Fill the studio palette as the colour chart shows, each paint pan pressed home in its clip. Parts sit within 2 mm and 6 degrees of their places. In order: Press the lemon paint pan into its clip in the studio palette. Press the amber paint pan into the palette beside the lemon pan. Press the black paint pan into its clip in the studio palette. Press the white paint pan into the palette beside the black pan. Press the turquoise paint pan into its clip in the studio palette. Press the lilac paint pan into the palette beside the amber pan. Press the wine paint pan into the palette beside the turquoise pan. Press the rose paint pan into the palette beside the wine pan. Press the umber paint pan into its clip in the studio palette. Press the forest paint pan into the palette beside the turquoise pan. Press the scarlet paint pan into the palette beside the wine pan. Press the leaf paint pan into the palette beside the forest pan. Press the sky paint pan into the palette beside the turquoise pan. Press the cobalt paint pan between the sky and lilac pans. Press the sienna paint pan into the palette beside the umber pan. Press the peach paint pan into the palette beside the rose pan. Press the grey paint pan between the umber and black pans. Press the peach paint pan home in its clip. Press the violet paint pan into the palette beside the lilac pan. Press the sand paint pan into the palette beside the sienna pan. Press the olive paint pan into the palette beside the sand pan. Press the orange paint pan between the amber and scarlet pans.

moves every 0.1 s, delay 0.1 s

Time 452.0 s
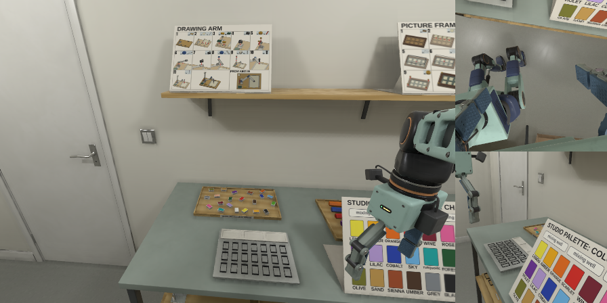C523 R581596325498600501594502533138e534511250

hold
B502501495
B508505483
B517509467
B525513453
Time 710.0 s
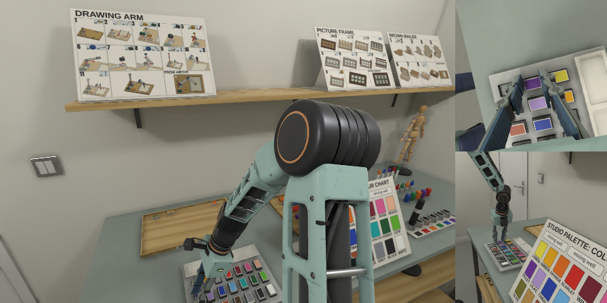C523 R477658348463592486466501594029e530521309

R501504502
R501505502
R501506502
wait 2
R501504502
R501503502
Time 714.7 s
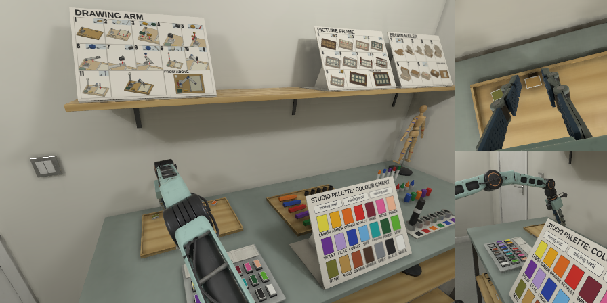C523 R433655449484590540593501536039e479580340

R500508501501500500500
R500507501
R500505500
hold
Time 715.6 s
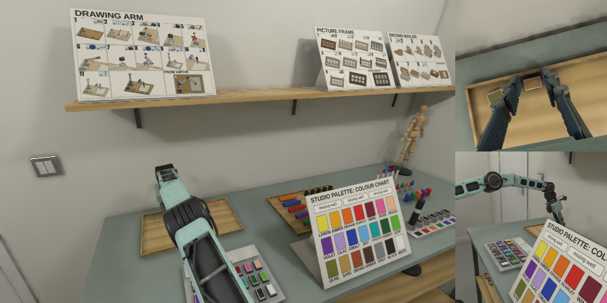C523 R433658450484590541593500536039e479581341

R501501500500500500485
hold
hold
hold
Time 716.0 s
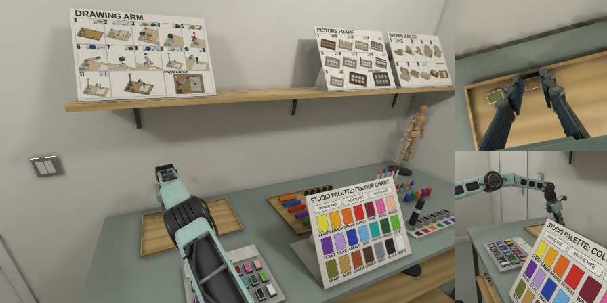C523 R433659450484590541593501536029e479581341

hold
R500500500500500500490
hold
hold
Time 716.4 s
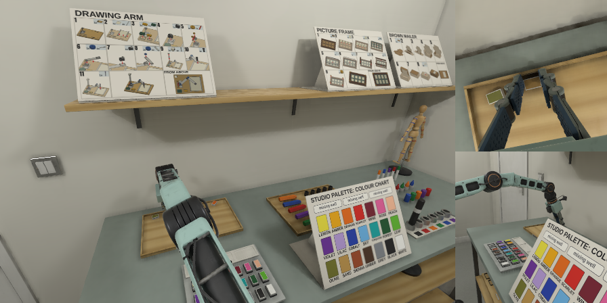C523 R433659450484590541593501536029e479581340

R500495500
R501488498
R506481489500497500500
R512478478500492500500
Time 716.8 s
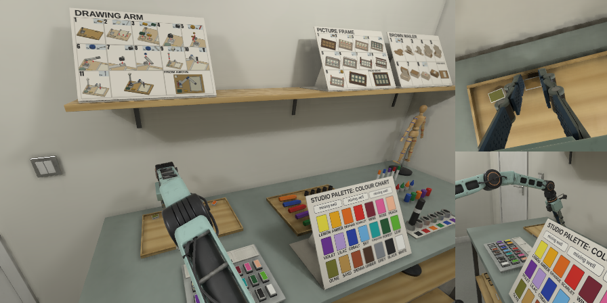C523 R434655449484590541593501536029e479579340

R517480468500488500500
R520486462499484500500
R522492459498483499500
R523494460498483499500
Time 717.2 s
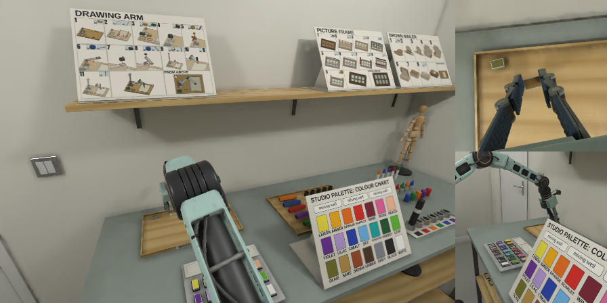C523 R441648435475589538584500554029e485553332

R523495459499483499500
R523496459499482499500
R523497459498482500500
R523497461498483500500
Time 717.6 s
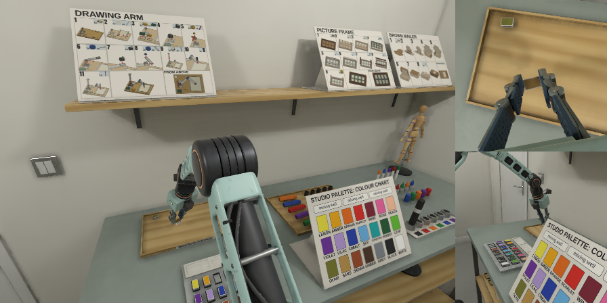C523 R450645417467589531567499574029e499537325

R522498462498483500500e528482488
R521499461498482500500
R522499460499482499500
R523499460499483499500
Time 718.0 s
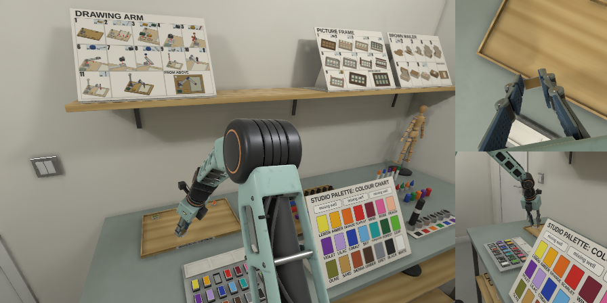C523 R458644400461590520546500589029e513528319

R523499459498483500500
R523500460498482500500
R523500461499482500500
R523500460499482500500
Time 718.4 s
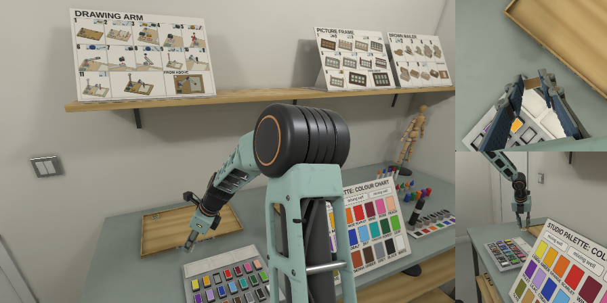C523 R468644382457590510521499598029e523522311

R522501460499483500500
R521502460498483500500
R521504460498482500500
R523505461499482499500
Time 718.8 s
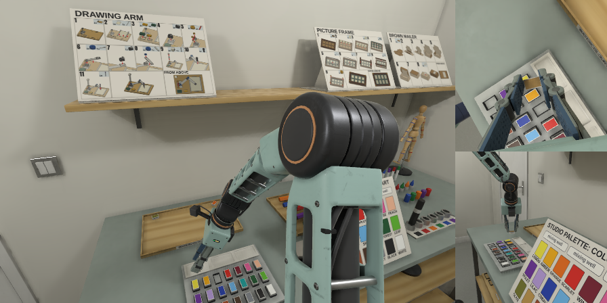C523 R477644364456590498495500600029e530518304

R523506461499483499500
R522508462499484500500
R519514466499488500500
R515519472499494500500
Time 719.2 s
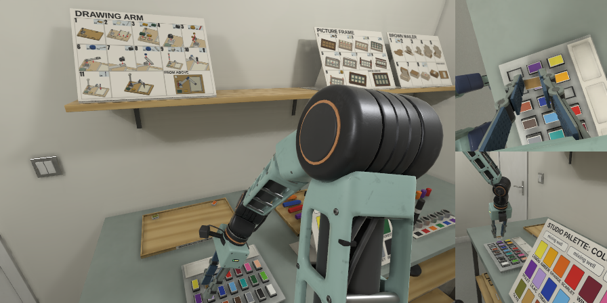C523 R486647347458590487470500595029e533516298

R509519483499497499500
R504514495500499499500
R501509501
R500505501
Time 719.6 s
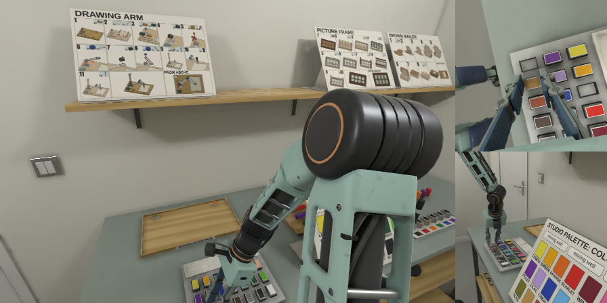C523 R490655340459590485466501594029e536517300

R500503501
hold
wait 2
R500501499
R499502498
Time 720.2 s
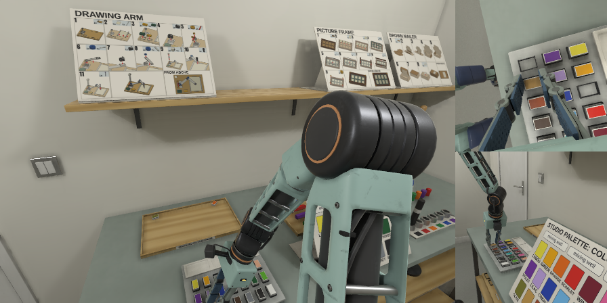C523 R489656341459590485466500594029e536518302

R499502499
R500502500
R501502500
R501502501
